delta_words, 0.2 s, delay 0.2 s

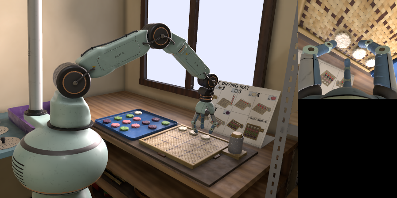R 282 480 1198, -1 100 0, -81 -1 59, 61, tips 0 -38 147, 33 19 147, -34 19 147. Base. Camera 1349, 1 26 96, 100 -2 0

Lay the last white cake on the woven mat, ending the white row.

R left 65 up 13 away 72 tipaway 0 open 1t500501500i500500500m500500500
